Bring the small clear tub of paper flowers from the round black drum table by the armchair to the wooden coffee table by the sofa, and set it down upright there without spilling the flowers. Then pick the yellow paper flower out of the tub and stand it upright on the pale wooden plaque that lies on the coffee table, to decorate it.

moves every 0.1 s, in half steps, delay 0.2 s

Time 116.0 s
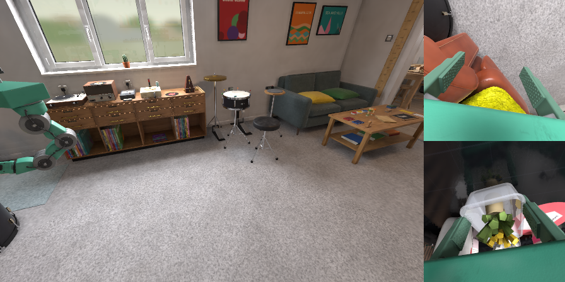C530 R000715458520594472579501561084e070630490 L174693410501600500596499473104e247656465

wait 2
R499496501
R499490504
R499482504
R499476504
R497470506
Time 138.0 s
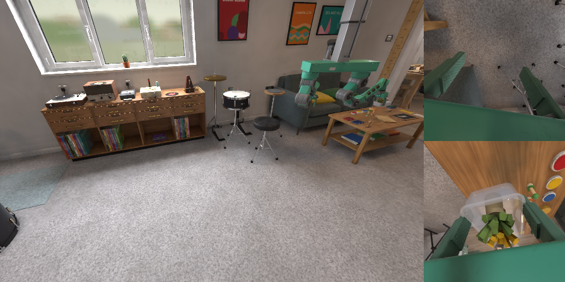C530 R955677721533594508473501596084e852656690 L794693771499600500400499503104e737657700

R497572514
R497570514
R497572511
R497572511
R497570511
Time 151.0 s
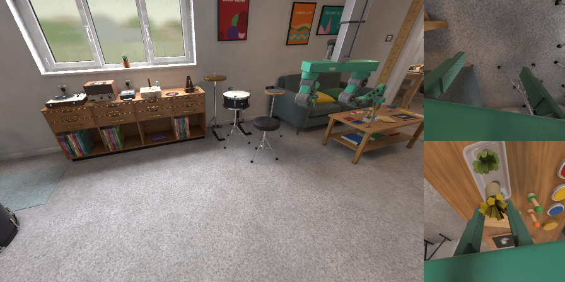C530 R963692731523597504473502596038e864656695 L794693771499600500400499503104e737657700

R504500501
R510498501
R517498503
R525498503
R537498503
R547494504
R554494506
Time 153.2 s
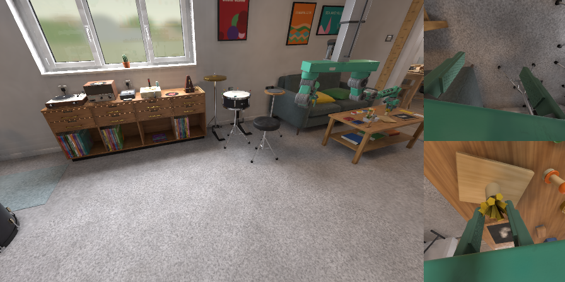C530 R999703738522597504473502596038e907640707 L794693771499600500400499503104e737657700

R513522501
R507514501
hold
hold
hold
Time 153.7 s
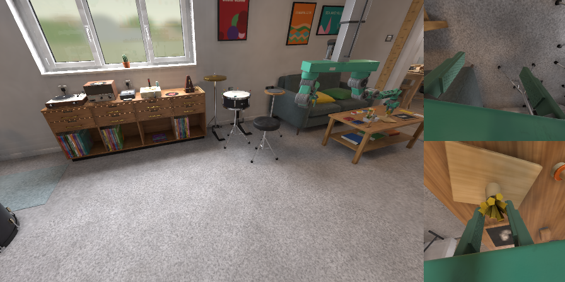C530 R999708739523597504473502596038e910639708 L794693771499600500400499503104e737657700

hold
R501504501
R501510501
R500510500
R501508499
R501508499
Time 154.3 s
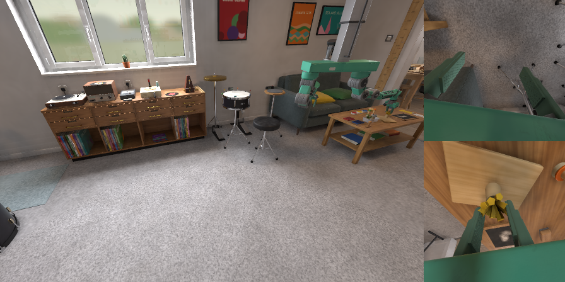C530 R999709739523597504473502596038e910639708 L794693771499600500400499503104e737657700

R501508499
R503504500
R501502501
R500504500
hold
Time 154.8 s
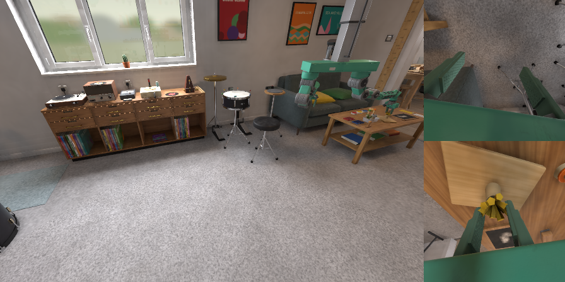C530 R999711739523597504473502596038e911639708 L794693771499600500400499503104e737657700

R499504499
R500504500
R500504500
R501504501
R501504501
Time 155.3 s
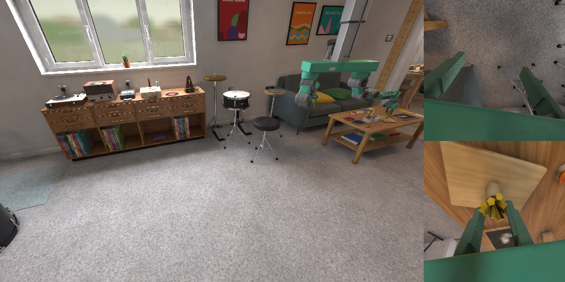C530 R999712739523597504473502596038e910639708 L794693771499600500400499503104e737657700

R500504500
R500504500
R500506500
R500500500
hold
hold
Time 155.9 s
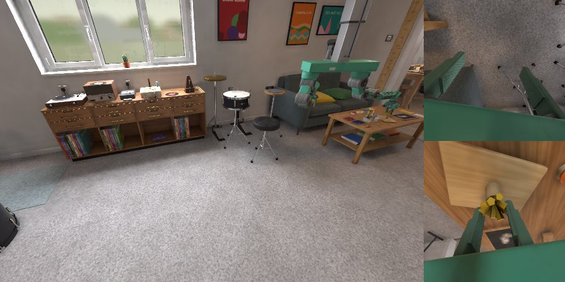C530 R999712739523597504473502596038e911639708 L794693771499600500400499503104e737657700

hold
hold
hold
R500500500500500500534
hold
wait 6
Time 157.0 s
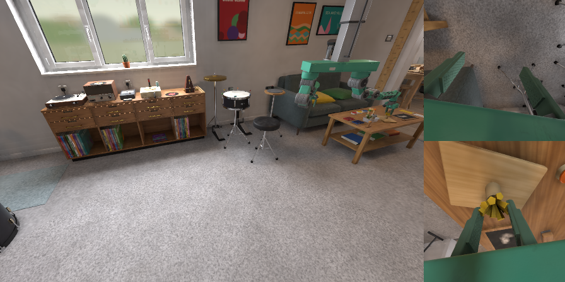C530 R999712739523597504473502596051e911639708 L794693771499600500400499503104e737657700

hold
hold
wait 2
R500494497500500500532
R500488497
R500474497
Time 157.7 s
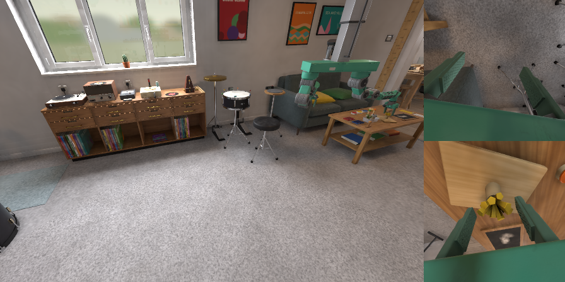C530 R999712739523597504473502596072e911639708 L794693771499600500400499503104e737657700

R499464499
R496448499
R490442499
R482436496
R473434493
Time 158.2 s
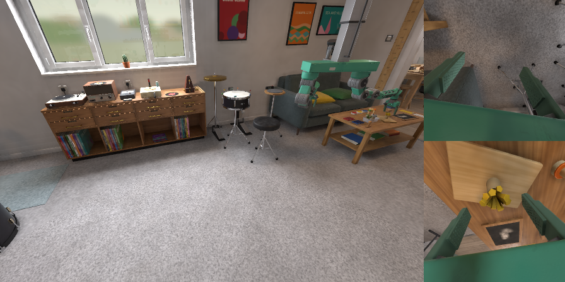C530 R999702738523597505473502596104e909638707 L794693771499600500400499503104e737657700

R459432487
R445430484
R428436479
R417442476
R407448475
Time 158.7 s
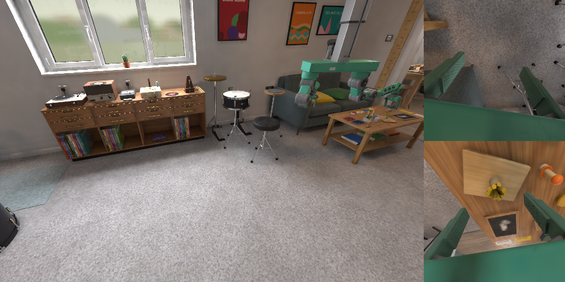C530 R999685735524597505473502596104e899640704 L794693771499600500400499503104e737657700

R401454475
R398462475
R398472477
R398478477
R398484477
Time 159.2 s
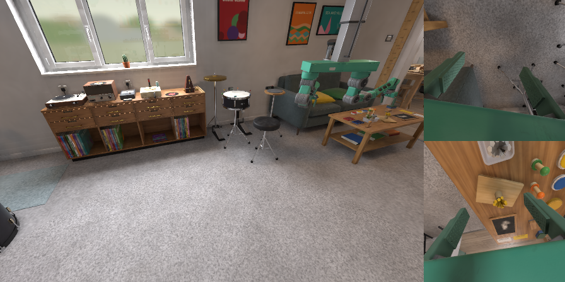C530 R980674729524597505473502596104e880645699 L794693771499600500400499503104e737657700

R402488476
R405492476
R412496477
R419498479
R426500480
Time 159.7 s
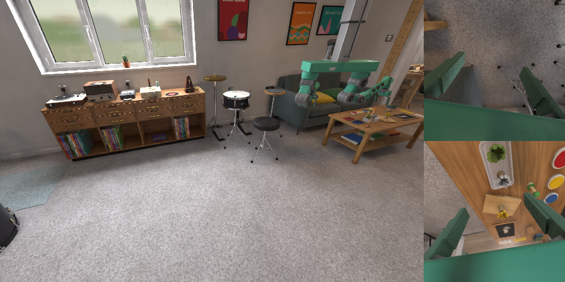C530 R957671723524597505473502596104e860649692 L794693771499600500400499503104e737657700

R435502483
R445504487
R456502490
R470502493
R482500496
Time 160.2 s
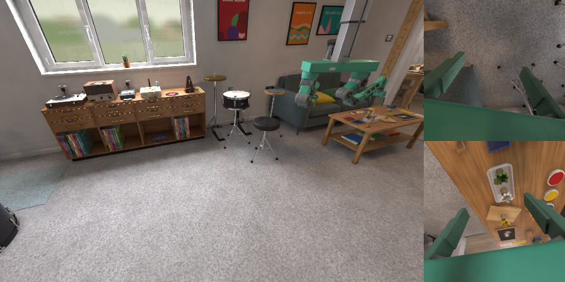C530 R942671719524597504473502596104e846651688 L794693771499600500400499503104e737657700

R490500499
hold
hold
hold
hold
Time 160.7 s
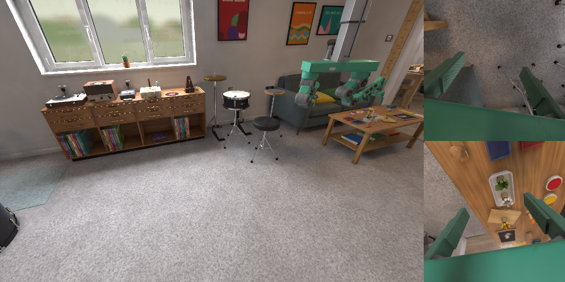C530 R939671718523597504473502596104e844651687 L794693771499600500400499503104e737657700

hold
hold
hold
hold
hold
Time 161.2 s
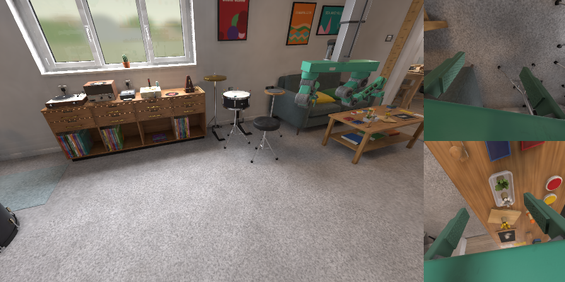C530 R939671718523597504473502596104e844651687 L794693771499600500400499503104e737657700

hold
hold
hold
hold
hold
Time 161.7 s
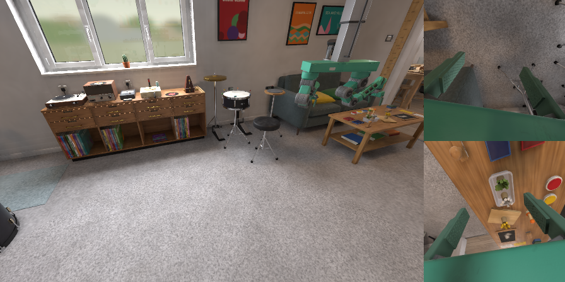C530 R939671718523597504473502596104e844651687 L794693771499600500400499503104e737657700

done
